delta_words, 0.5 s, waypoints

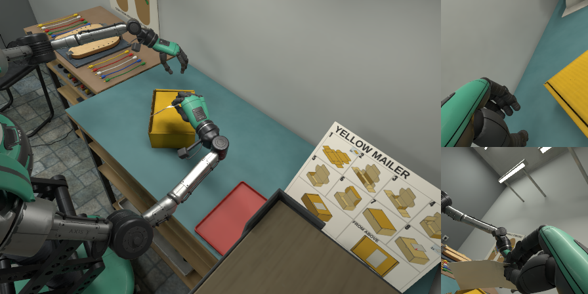R -79 629 695, -50 47 73, -26 -88 39, 0, tips 17 39 124, 24 48 124, 5 50 125, -13 48 122, -28 49 109. L -111 705 979, 26 97 -1, -97 26 1, 32, tips 15 -23 124, 21 -70 125, 4 -70 125, -12 -70 122, -28 -73 109. Base. Camera 826, 7 76 64, 100 -10 0

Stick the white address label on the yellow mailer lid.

R right 1t506518493i495488494m500493496r500500500l500500500 L right 29 down 72 near 42 tipaway 0 open 1t500500500i500500500m500501500l500500500 B500500500
